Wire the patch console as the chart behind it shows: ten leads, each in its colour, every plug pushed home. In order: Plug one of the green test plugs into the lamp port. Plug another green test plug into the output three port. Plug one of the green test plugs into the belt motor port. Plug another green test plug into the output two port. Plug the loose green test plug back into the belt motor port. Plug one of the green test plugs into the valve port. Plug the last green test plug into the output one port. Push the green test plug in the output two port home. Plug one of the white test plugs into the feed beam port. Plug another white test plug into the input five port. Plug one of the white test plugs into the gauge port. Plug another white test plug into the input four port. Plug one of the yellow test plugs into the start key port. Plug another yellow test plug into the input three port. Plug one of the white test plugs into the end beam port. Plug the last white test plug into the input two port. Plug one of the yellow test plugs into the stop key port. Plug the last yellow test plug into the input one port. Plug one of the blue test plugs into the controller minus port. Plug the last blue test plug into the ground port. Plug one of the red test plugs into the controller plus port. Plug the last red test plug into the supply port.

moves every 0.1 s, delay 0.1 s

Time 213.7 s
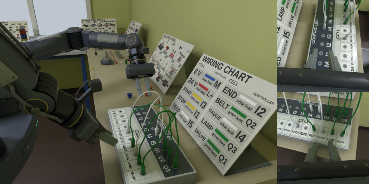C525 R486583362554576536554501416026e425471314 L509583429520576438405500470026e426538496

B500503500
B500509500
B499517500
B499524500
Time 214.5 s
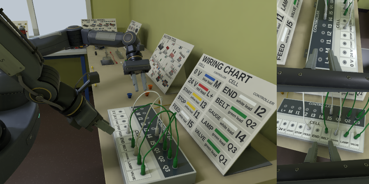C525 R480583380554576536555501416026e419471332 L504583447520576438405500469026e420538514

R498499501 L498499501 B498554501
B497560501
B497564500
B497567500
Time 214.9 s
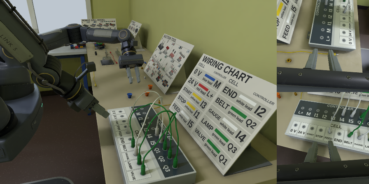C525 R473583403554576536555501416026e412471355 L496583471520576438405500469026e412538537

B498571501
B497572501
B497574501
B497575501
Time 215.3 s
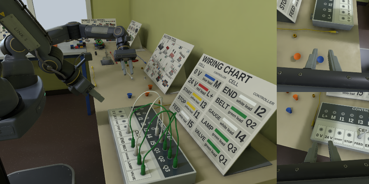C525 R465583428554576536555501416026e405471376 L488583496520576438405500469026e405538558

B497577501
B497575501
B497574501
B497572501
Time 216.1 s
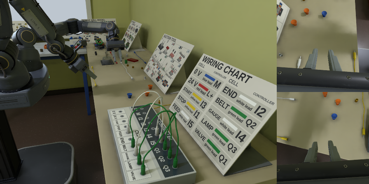C525 R446583486553576536555501417026e387471434 L469583554520576438405500468026e386538616

B498554501
B498548500
B498543500
B499536501
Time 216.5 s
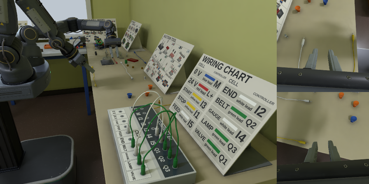C525 R440583508553576536556500417026e380471456 L462583575520576438405500468026e379538639

B499531501
B499523500
B499516500
B500508500
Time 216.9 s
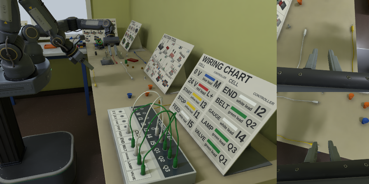C525 R436583520553576536556500417026e375471470 L458583587521576438405500468026e374538653

hold
hold
hold
hold
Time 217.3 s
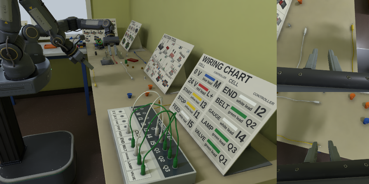C525 R436583520553576536556501417026e375471471 L458583588520576438405500468026e374538653

L495499502501500500500
L491499505503500501500
L483499510506501502500
L476499515509501503500
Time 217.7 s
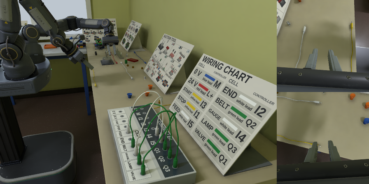C525 R436583520553576536556501417026e375471471 L455583590519579441405500469026e372535654

R499500500499499500500 L470500520511501503500
R499501501497498501500 L466500524513501503500
R499504502493496503500 L464499525514501504500e478476508
R498506502490494504500 L465498525514502504500
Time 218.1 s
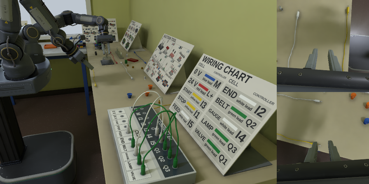C525 R436584520552578535557499418026e375470472 L444583598516587454405501470026e365527657

R498507504488492505500 L464499525514502504500
R498507504487492505500 L463500524513501505500
R499507504486492505500 L464500524513501504500
R499507504485491505500 L464500525514501504500
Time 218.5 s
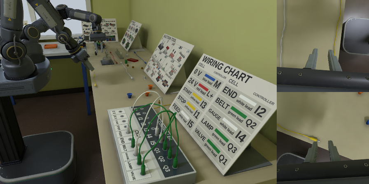C525 R435587522541588524568488427026e376468489 L427583609509596474404501472026e353514659

R500506504486491505500 L466500524513502504500e480481499
R500505503486491505500 L467499525513502504500
R500506503485491505500 L469497523512501504500
R500506503485491505500 L474496518511501504500
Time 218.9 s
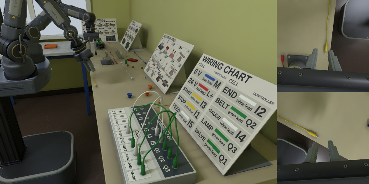C525 R435590524533594510578479440026e375469505 L413583619503600492404501474026e344506658

R500507503486492505500 L481497512508501503500
R500507503486492505500 L488498507505500502500
R499507503486491506500
R499507503486491506500 L498499501
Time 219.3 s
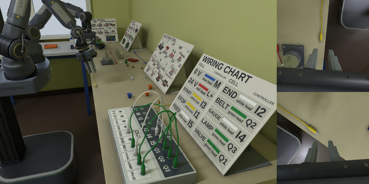C525 R435593525525597494586475455026e376472519 L408582623500600500403500474026e341502657

R500506502486491505500
R500505503486491505500e499516532
R500505503486491505500 L499499499
R500506502485491506500
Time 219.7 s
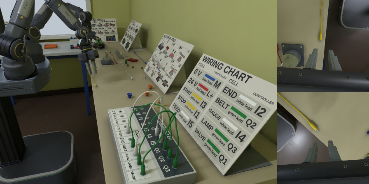C525 R436595527520596479592474470026e376477528 L408582623500600500403500474026e341502657

R500505502486491505500
R500505503486491505500
R500505503486491505500
R500505503486491506500
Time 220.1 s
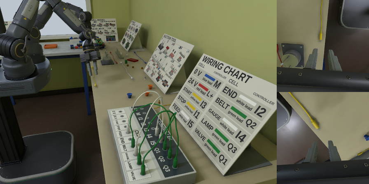C525 R436598528516590460597478490026e376485542 L408582624500600500403500474026e341502657

R501504503486491506500
R501503503485491505500
R501504503486491505500
R502505503486491505500
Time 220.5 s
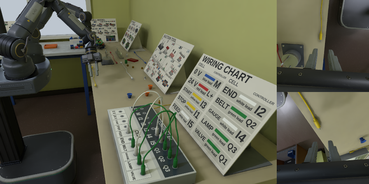C525 R436599530516581444599485506026e376493550 L408582624500600500403500474026e341502657

R502505503486491505500
R502504504486492505500
R502503503487492505500
R502502502489493504500
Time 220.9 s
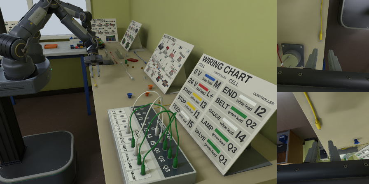C525 R438601532518570431598495520026e376502557 L408582624500600500403500474026e341502657

R501501501492495503500
R499501500495497502500
R499500499
hold
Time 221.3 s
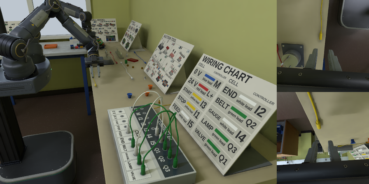C525 R438602532519564426597500526026e376506560 L408582624500600500403500474026e341502657

hold
hold
R499502499500500500503
R499505499
R497509499
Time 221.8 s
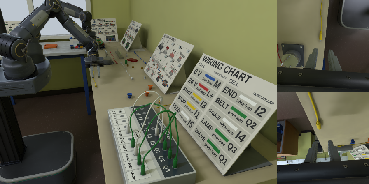C525 R438602533519564426597500526026e376506560 L408582624500600500403500474026e341502657

R496513499
R494516499500499500495
R494517499
R495515499
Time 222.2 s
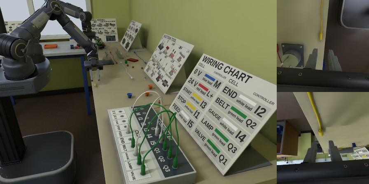C525 R436609533520564426596500526029e377510562 L408582624500600500403500474026e341502657

R498513499501500500505
R499510500
R499507499e499508504
R499504499
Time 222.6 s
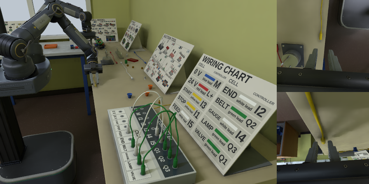C525 R435614533520565426596500526024e377514563 L408582624500600500403500474026e341502657

R500502499
R500501499
hold
hold
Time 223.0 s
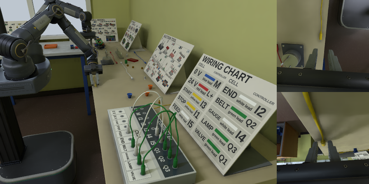C525 R435615533520565426596500526024e377515564 L408582624500600500403500474026e341502657

hold
R500499499500500499476
hold
R499499499500500500500
hold
R499500499
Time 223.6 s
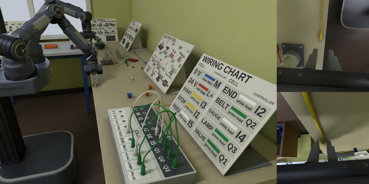C525 R435614533520564426596500526011e377515564 L408582624500600500403500474026e340502657

hold
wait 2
R500497499
R500494499
R500490498501500500500
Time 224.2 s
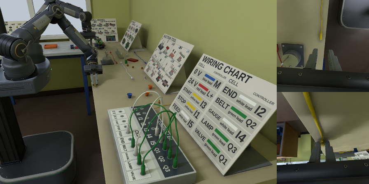C525 R435614533520564426596500526010e377514564 L408582624500600500403500474026e340502657

R499487499502500500500
R499487500505500501500
R498489502508500502500
R498493504512500504500
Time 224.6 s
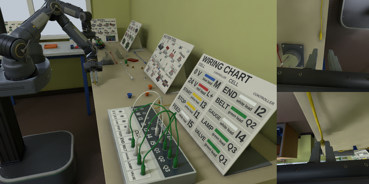C525 R435609533520568430596500527010e377507560 L408582624500600500403500474026e340502657

R498496505515500504500
R499497505517500504500
R498497505517500504500
R498497505517500505500 L500500499502500500500
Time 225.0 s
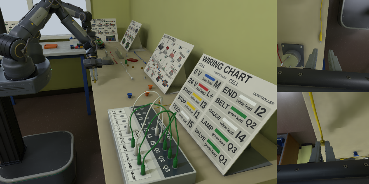C525 R435608535515582446596500527010e381496550 L408582623500600500403500474026e340502657

R498497506517500505500 L500501499503500500500
R497498505516500505500 L500504498506500501500
R497498506517500505500 L500507498509500502500
R498497505517500504500 L501509498511500503500e522503494
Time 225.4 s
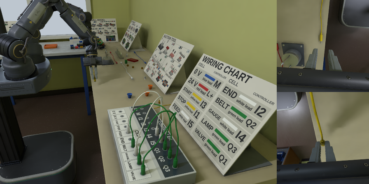C525 R434607538510593464596500527010e385489540 L408583624499600504403500474026e342501656

R498496505517501504500 L501510498512500503500
R497496506516500505500 L500510498513500503500
R497496506517500505500 L500510498514500504500
R498495505517500504500 L501510499513500504500
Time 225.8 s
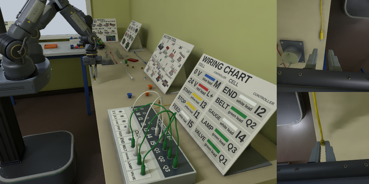C525 R433606541502599490596500527010e393483521 L409588623494597523403500474026e355502651

R497495505517500504500 L502510499513500503500
R497495506517500505500 L501510499513500503500
R498495506517500505500 L500510499513500503500
R498494506517500505500 L500510499513500503500e526512487
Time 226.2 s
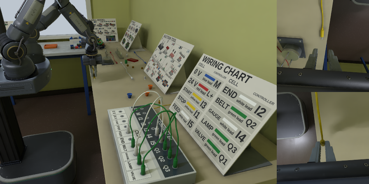C525 R432604543497599511596500526010e398482509 L409592623489592538403500474026e363504647

R497493506517500504500 L500509499513500503500
R497493505517500504500 L500509499513500504500
R497493505517500505500e512510466 L500509499513500504500
R498493506517500505500 L499509499513500503500
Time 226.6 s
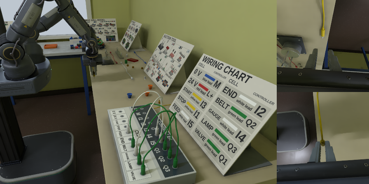C525 R432601546490592537596500527010e404485489 L410597623484581557404499474026e376510639

R498493506516500504500 L499509499513500503500
R498493505515500504500 L500508499512500503500
R498494505513500504500 L501507499510500503500
R499495504510500502500 L500504500508500502500e513504483
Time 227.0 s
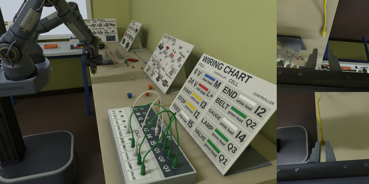C525 R431599548484582556596500527010e408490477 L410600622481569570404500474026e385515632

R499496502506500501500 L500502499505500501500
R499497501503500501500 Le504497491
R499499501 L499500500
hold
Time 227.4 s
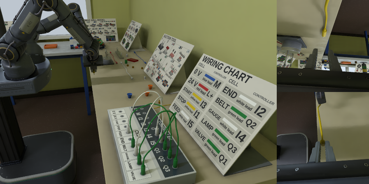C525 R431597549482576562596500527010e409492474 L410601622480564574404500474026e387514628

hold
hold
hold
hold
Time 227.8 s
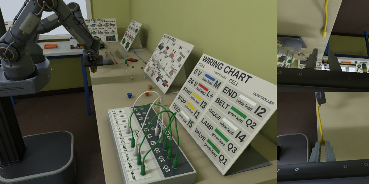C525 R431598549482576562596500527010e409492474 L410601622480565574404500474026e387514628

L499500501
hold
hold
hold
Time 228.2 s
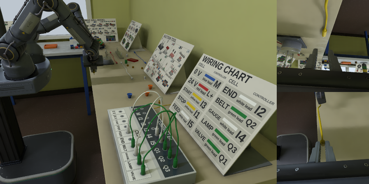C525 R431598549483576562596500527010e409492474 L410602622480565574404500474026e387514628

L499501499500500500503
L500504499
L500509500500501500500
L500513500500501500495
R499499500 L499517499500501500500
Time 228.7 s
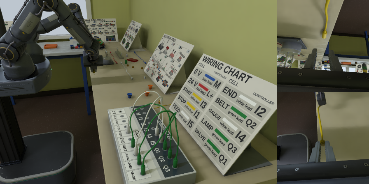C525 R431598549483576562596500527010e409492474 L411603622480564574403500474029e388515628

L500517499500501499500
L499516500500501499505
L498512500
L498509500500501500500
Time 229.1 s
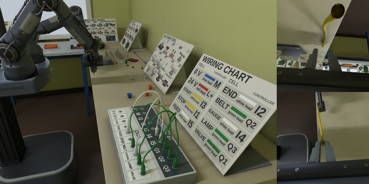C525 R431598549483576562596500527010e409492474 L411610622481564574403500475024e390520627

L499506500
L499504500
L499503500
hold
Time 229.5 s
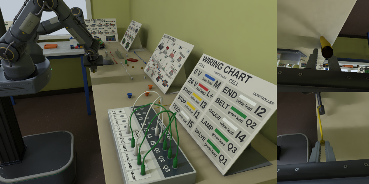C525 R431598549483576562596500527010e409492474 L411614622482564574403500476024e391522627

hold
L499499500
hold
L499499500500500500476
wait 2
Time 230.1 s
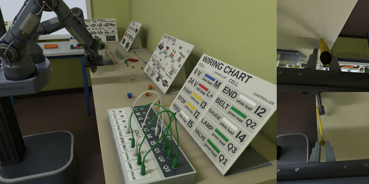C525 R431598549483576562596500527010e409492474 L410614622482564574403500476017e391522627

hold
hold
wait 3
L499497500e499502502
L499495499
